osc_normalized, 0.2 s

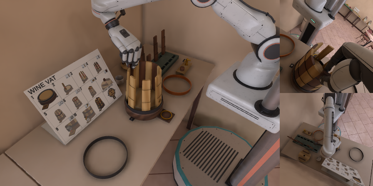R 514 364 1010, -1 1 -100, -99 -14 1, 0, tips 21 52 176, 23 78 178, 9 64 89, -15 61 79, -31 59 72. Camera -69 865 1533, 53 -51 -68, -69 -72 0

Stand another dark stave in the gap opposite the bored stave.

[-0.001, 0.006, -0.034, 0.000, 0.000, 0.000, 1.00, 0.000, 0.000, 0.000, 0.000, 0.000, 0.000, 0.000, 0.000, 0.000, 0.000, 0.000, 0.000, 0.000, 0.000, 0.000]
